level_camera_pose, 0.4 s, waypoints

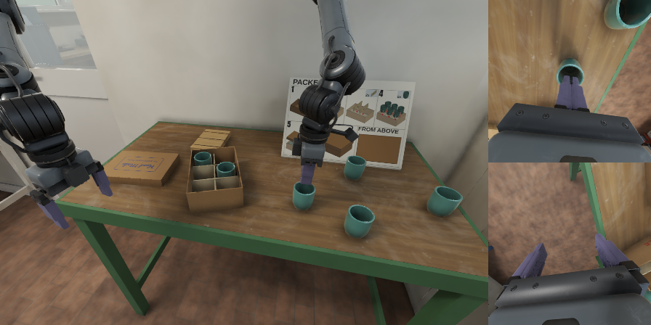R -361 352 355, 0 100 0, 42 0 91, 94. L 159 383 474, 0 100 0, -20 0 -98, 4. Base. Camera 484, -1 57 82, 100 2 0
R410588339500600500542500591094 L540596368500600500480500402004 B500500500

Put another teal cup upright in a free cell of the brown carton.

L540600368500600500480500402007
